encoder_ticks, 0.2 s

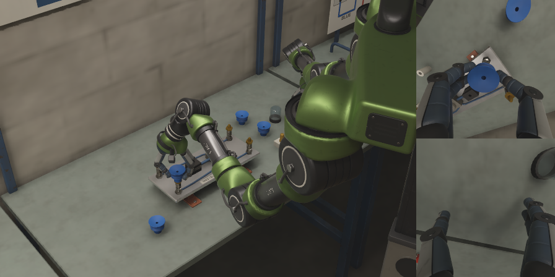R joints 52 45 37 -32 -106 -55, 392 -717 42, 0 0 -100, 100 0 0, 126, tips 0 -75 146, 12 74 147, -12 74 147. L joints -35 31 76 -31 -87 -124, 595 -87 130, -6 -3 -100, 91 41 -6, 33, tips 0 24 144, 12 -25 146, -12 -26 146. Torso joints 650. Base. Camera -142 1070 1284, 38 -70 -60, -89 -46 -2
2644,2556,2475,1683,837,1423,126,0,-75,146,12,74,147,-12,74,147,1645,2405,2913,1699,1056,632,33,0,24,144,12,-25,146,-12,-26,146,650,0,0,2048

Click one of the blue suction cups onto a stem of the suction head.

2644,2554,2479,1683,835,1422,126,0,-75,146,12,74,147,-12,74,147,1645,2406,2916,1700,1053,630,19,0,1,136,12,-4,139,-12,-4,138,650,0,0,2048
